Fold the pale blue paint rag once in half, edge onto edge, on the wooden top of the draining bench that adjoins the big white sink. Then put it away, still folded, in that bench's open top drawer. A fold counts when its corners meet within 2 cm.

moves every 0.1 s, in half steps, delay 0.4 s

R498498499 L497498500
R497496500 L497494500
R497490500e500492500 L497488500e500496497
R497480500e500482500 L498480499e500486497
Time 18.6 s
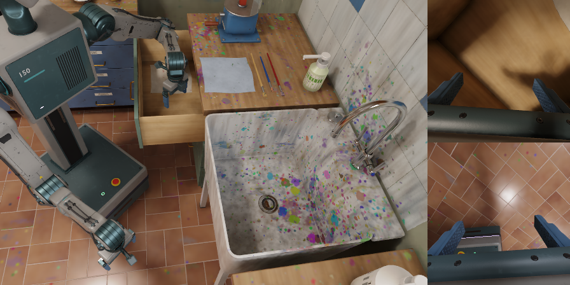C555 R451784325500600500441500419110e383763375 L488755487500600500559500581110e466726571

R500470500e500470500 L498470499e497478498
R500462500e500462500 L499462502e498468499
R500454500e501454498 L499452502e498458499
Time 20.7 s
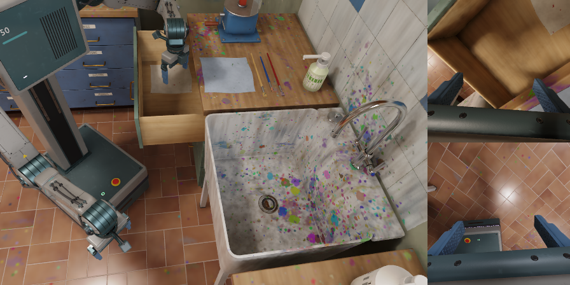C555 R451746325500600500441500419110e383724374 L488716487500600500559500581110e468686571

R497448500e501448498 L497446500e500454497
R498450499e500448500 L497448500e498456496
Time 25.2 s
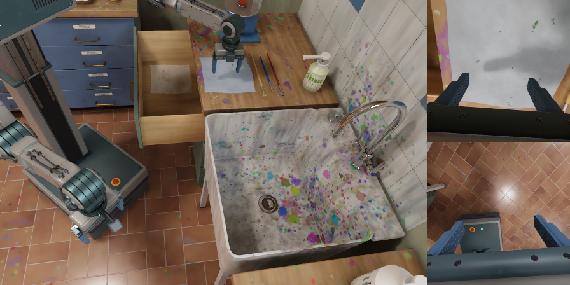C555 R451707325500600500441500419110e383685375 L540719500500600500599500515092e465668551

L494506501
L492510501
L493510502500502500500
L493510502
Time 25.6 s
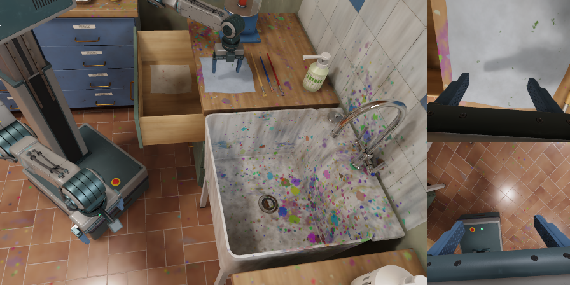C555 R451707325500600500441500419110e383685375 L540719500500600500599500515092e465668551

L494510501
L493510500
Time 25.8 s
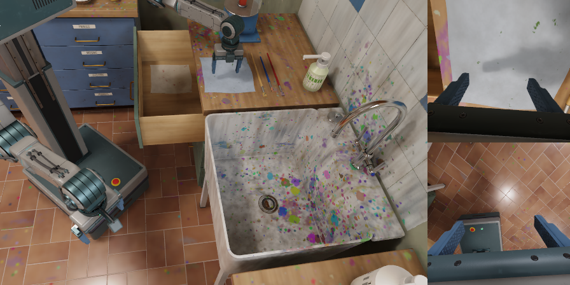C555 R451707325500600500441500419110e383685375 L540721500500600500599500515092e465668551

L493510500
L494510501
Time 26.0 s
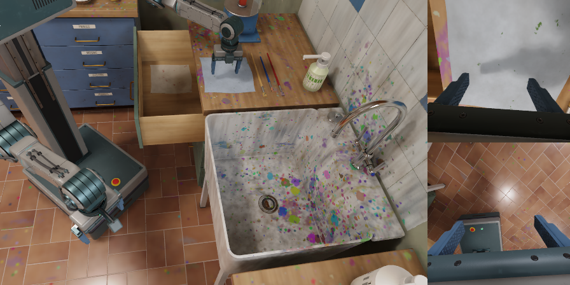C555 R451707325500600500441500419110e383685375 L540722500500600500599500514092e464668551

L493510502
L493508502500502500500
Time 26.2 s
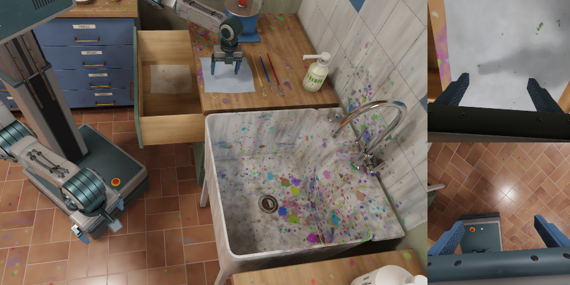C555 R451707325500600500441500419110e383685375 L539723500500600500599500514092e464669551

L493508502
L496508502
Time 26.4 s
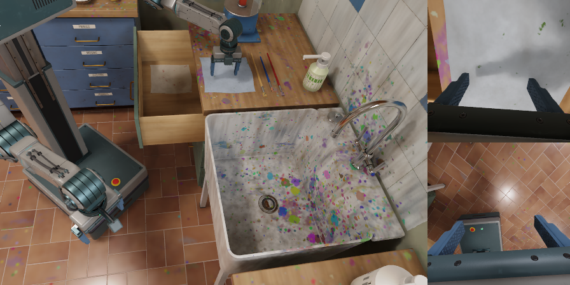C555 R451707325500600500441500419110e383685375 L539724500500600500599500514092e463669551

L497510500
L497508500
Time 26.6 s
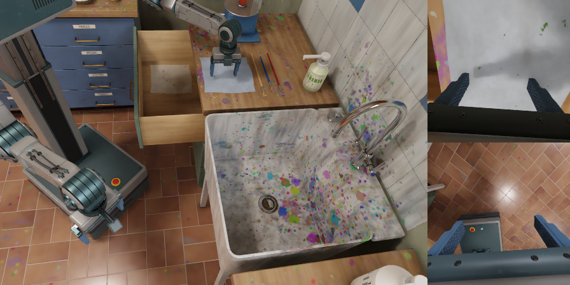C555 R451707325500600500441500419110e383685375 L538725500500600500599500514092e463670551

L498508499
L498508499
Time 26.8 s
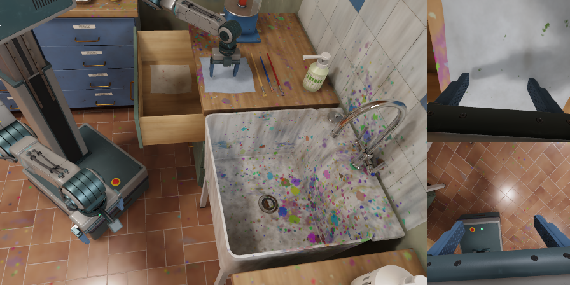C555 R451707325500600500441500419110e383685375 L538726501500600500599500513092e462670551

L498508499
L496508499
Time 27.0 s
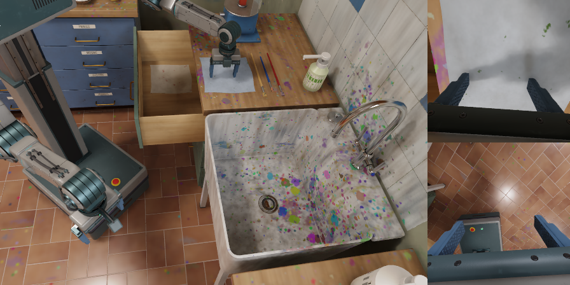C555 R451707325500600500441500419110e383685375 L538728501500600500599500513092e462670550

L497508500
L497496500500500500497
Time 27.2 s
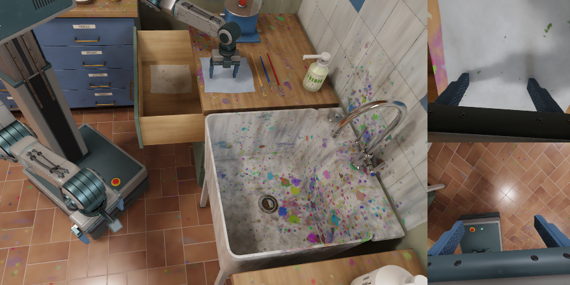C555 R451707325500600500441500419110e383685375 L538728501500600500599500513092e462671550

hold
hold
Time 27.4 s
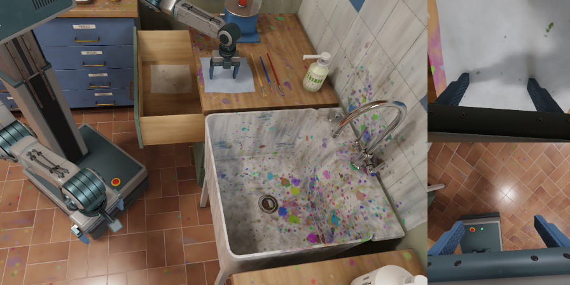C555 R451707325500600500441500419110e383685375 L538729501500600500599500513092e462671549

L497496500501500498508
hold
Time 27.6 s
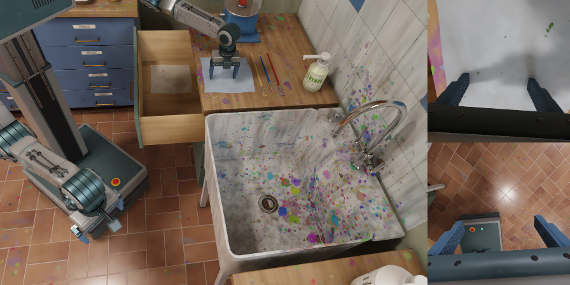C555 R451707325500600500441500419110e383685375 L538729501500600500599500513092e462671549

hold
L497500500
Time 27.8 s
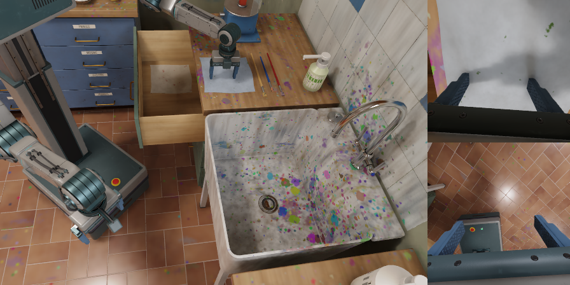C555 R451707325500600500441500419110e383685375 L538729501500600500599500513092e462671549

L496502499
L484502505500498500500
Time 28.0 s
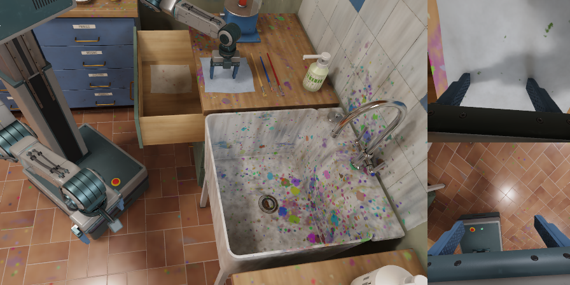C555 R451707325500600500441500419110e383685375 L538729501500600500599500513089e462671549

L470502510
L453502519500496500500
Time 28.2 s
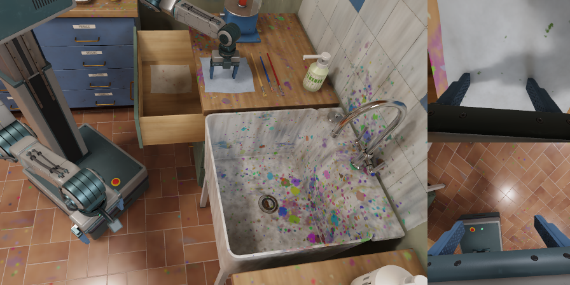C555 R451707325500600500441500419110e383685375 L538729501500600500599500513090e462671549

L443502522500496500500
L445502523500496500500
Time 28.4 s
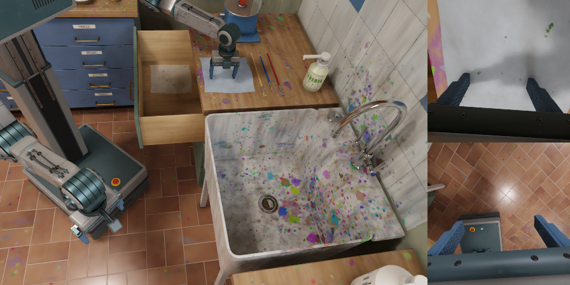C555 R451707325500600500441500419110e383685375 L538729501500600500599500513089e461671550

L455502519
L470502513500498500500
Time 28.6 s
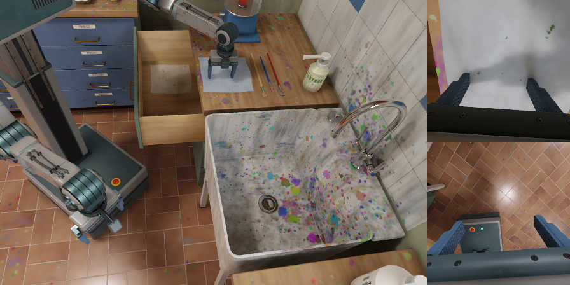C555 R451707325500600500441500419110e383685375 L534729502500600500599500514089e460670553

hold
hold
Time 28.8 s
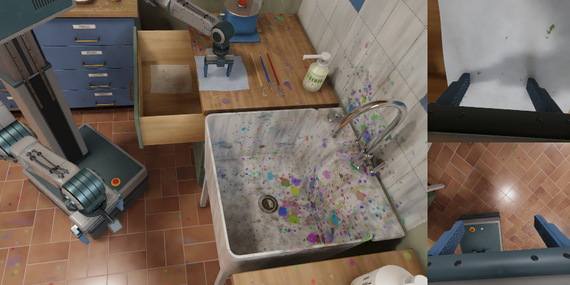C555 R451707325500600500441500419110e383685375 L530729504500600500599500516089e457668558

hold
hold
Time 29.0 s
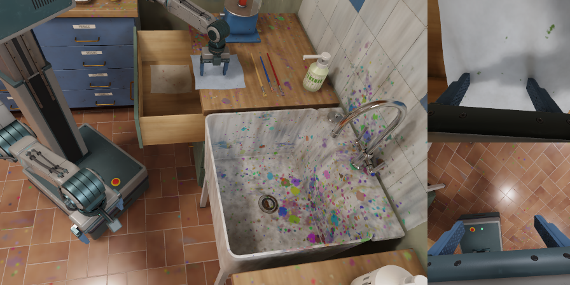C555 R451707325500600500441500419110e383685375 L527729505500600500599500516089e456666561

L490486500501502496500
L481472498502502491500
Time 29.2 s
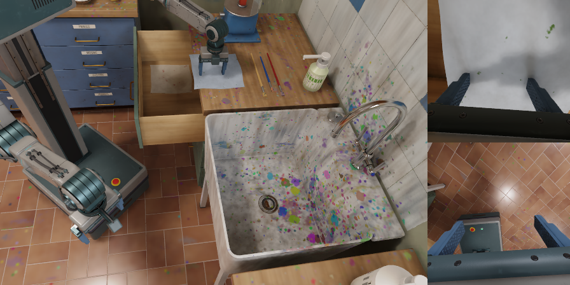C555 R451707325500600500441500419110e383685375 L526729505500600500599500516090e455666561

L458464493505502476500
L433468486506502462500
L415480480508502450500
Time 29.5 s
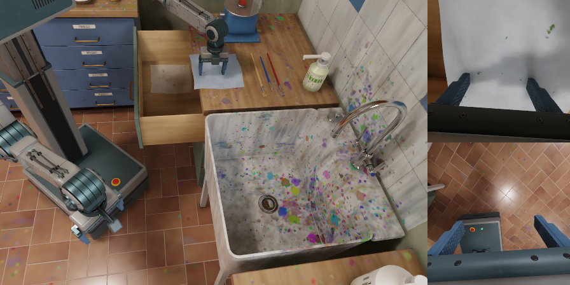C555 R451707325500600500441500419110e383685375 L526729505500600500599500516090e455666562

L415488480507500445493
L429500481507500442500
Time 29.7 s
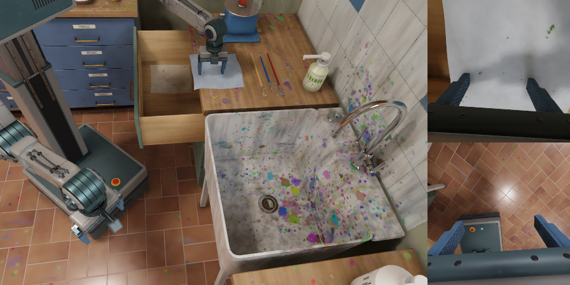C555 R451707325500600500441500419110e383685375 L525727505503600501599497516090e454664565

L445510486507500442487
L456518489509500442500
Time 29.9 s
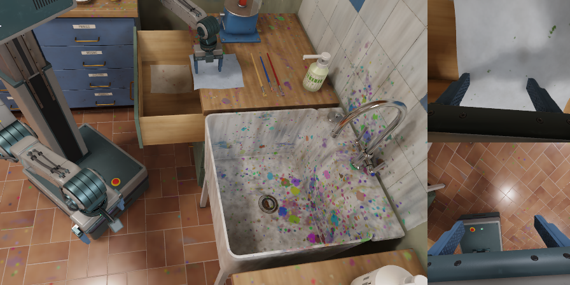C555 R451707325500600500441500419110e383685375 L519725504515599503598484515090e446663570

L463520492509500442494
L472518494511498440500
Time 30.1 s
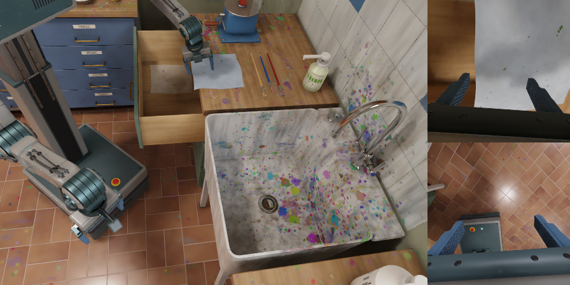C555 R451707325500600500441500419110e383685375 L511724502532595505594467514090e435667570

L484516498511500440493
L494516501511500440500
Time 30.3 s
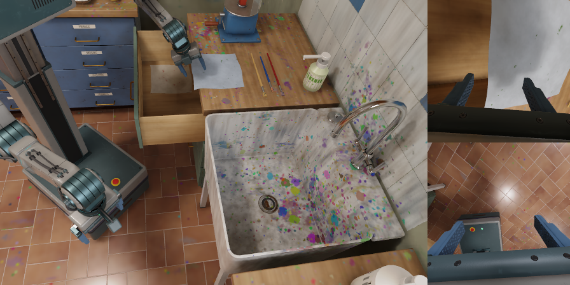C555 R451707325500600500441500419110e383685375 L507725501548587507586451513077e420672567

L503516502510500444493
L514512501508502450500
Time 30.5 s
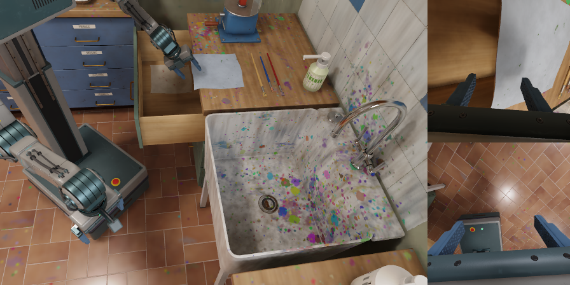C555 R451707325500600500441500419110e383685375 L504727500563577509576437512071e406677560

L526508502507502458493
L536500502506502466500
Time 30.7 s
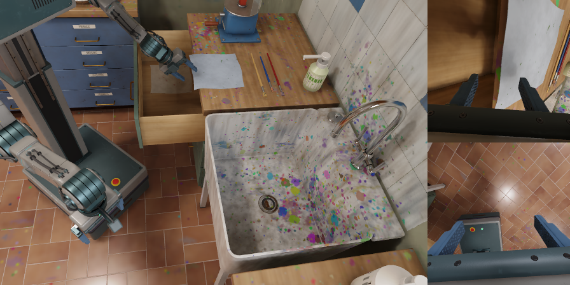C555 R451707325500600500441500419110e383685375 L503729500576564512564423510064e395679554

L539494505505500474474
L525490504
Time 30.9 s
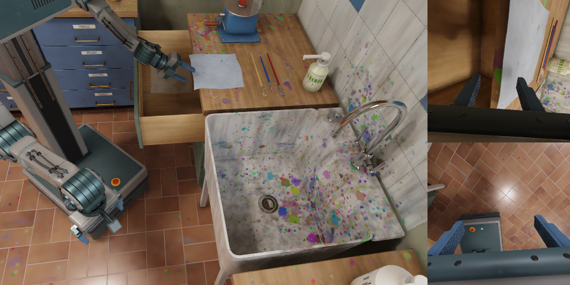C555 R451707325500600500441500419110e383685375 L503730500585551514550414508057e390680550

L510486503500500493471
L496484502
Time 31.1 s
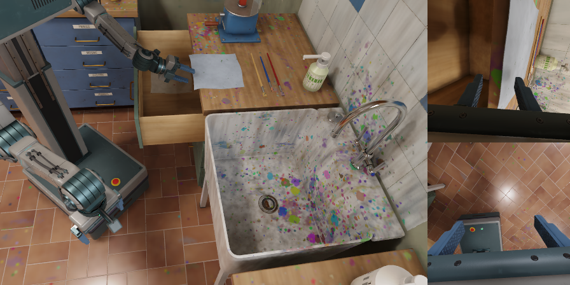C555 R451707325500600500441500419110e383685375 L506731500591539514539408506050e390682547

L492484501
hold
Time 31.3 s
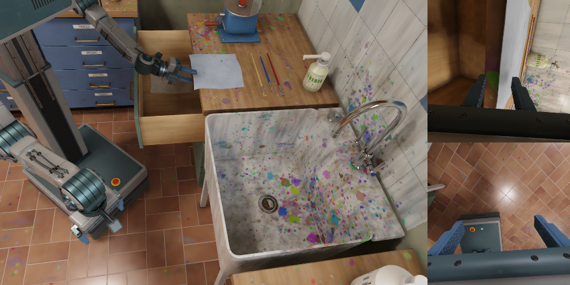C555 R451707325500600500441500419110e383685375 L509731501594532514532405505024e392683546

hold
hold
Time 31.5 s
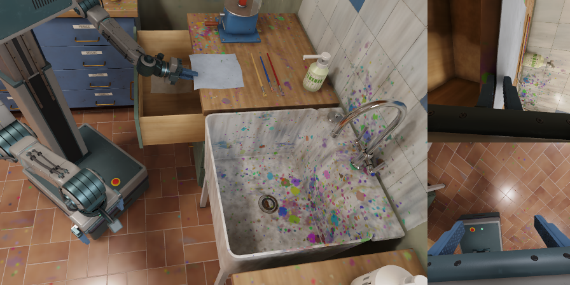C555 R451707325500600500441500419110e383685375 L511729501594530514530405505002e392683547

hold
L497496500
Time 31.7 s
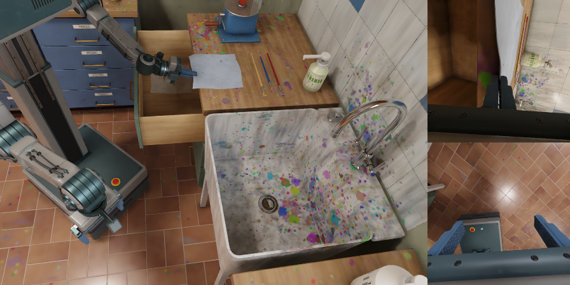C555 R451707325500600500441500419110e383685375 L509728501594531514530405505002e391682547

hold
hold
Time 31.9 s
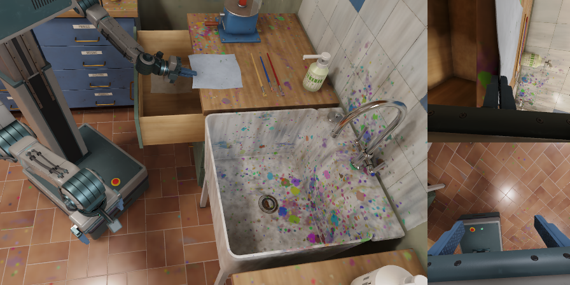C555 R451707325500600500441500419110e383685375 L509728501594531514530405505002e391682547

L503488502500500510500
L508476503498500519500
L515460504496500535500
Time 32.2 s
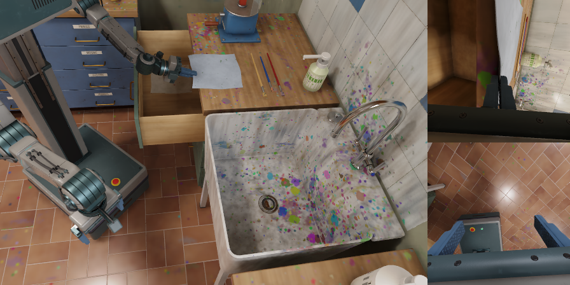C555 R451707325500600500441500419110e383685375 L509728501594531514531405505002e391682547

L519452505494498548500
L529446502492500557500
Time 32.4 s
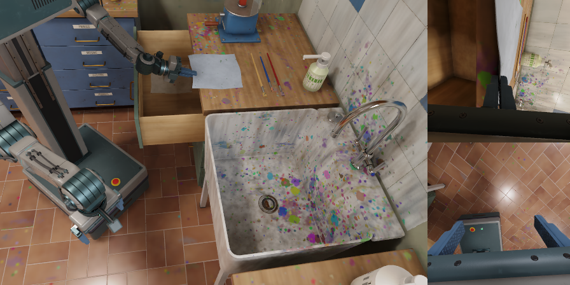C555 R451707325500600500441500419110e383685375 L509728501594532514532405505002e392682548

L534444501491502561500
L544446501493502562500
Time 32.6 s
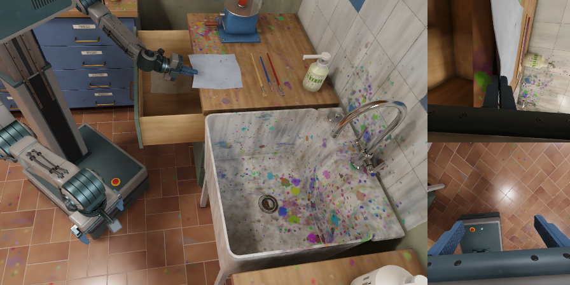C555 R451707325500600500441500419110e383685375 L511724502589543514543410506002e395681552

L552446504493502562500
L558452507493500562500
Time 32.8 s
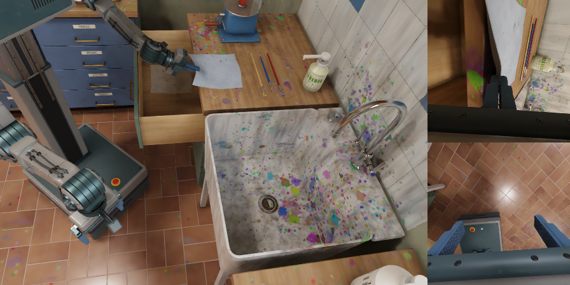C555 R451707325500600500441500419110e383685375 L513720502583555514554416508002e405678559

L560456511493500565500
L561468512493498565500
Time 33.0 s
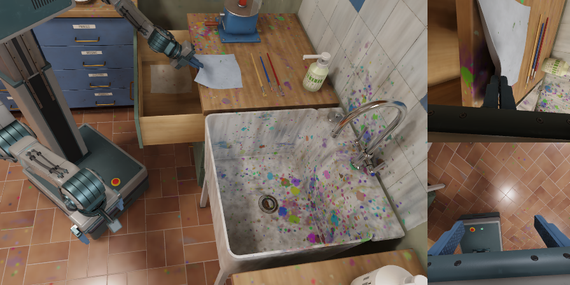C555 R451707325500600500441500419110e383685375 L517716502571569511569428510002e421673566

L563480510493498562500
L562494507491498561500
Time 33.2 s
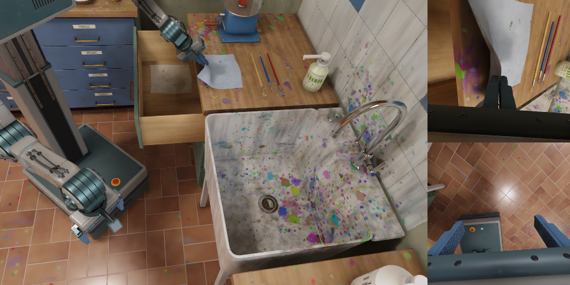C555 R451707325500600500441500419110e383685375 L522712502557581509581442511002e439664571

L561506506491500561500
L554514506491500554500
